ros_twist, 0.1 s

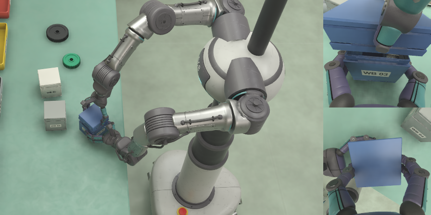R 428 29 86, 19 17 -97, 65 -76 -1, 60, tips 0 -36 96, 8 35 97, -8 35 97. L 421 40 32, 63 -72 -31, -75 -66 0, 60, tips 0 36 96, 8 -36 97, -8 -36 97. Camera 460 884 1415, -15 -55 -82, -99 10 12

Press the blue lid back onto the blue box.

right_twist: {linear: {x: -0.007, y: -0.003, z: -0.035}, angular: {x: 0.00, y: 0.00, z: 0.00}}
right_gripper: {position: 0.044}
right_thumb: {thumb_x: 0.000, thumb_y: 0.000, thumb_z: 0.000}
right_index: {index_x: 0.000, index_y: 0.000, index_z: 0.000}
right_middle: {middle_x: 0.000, middle_y: 0.000, middle_z: 0.000}
left_twist: {linear: {x: 0.000, y: 0.000, z: 0.000}, angular: {x: 0.00, y: 0.00, z: 0.00}}
left_gripper: {position: 0.045}
left_thumb: {thumb_x: 0.000, thumb_y: 0.000, thumb_z: 0.000}
left_index: {index_x: 0.000, index_y: 0.000, index_z: 0.000}
left_middle: {middle_x: 0.000, middle_y: 0.000, middle_z: 0.000}
